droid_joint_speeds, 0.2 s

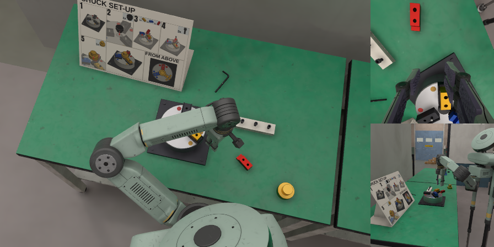R joints -51 114 58 126 52 99 59, 507 -117 980, 0 1 -100, -58 82 0, 44. Torso joints 567. Base. Camera 124 72 2256, 34 -7 -94, -16 -99 1

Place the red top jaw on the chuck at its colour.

[0.81, -0.16, 0.14, 0.26, 0.18, -0.14, -0.79, 0.61, 0.001, 0.000, 0.000, 0.00]
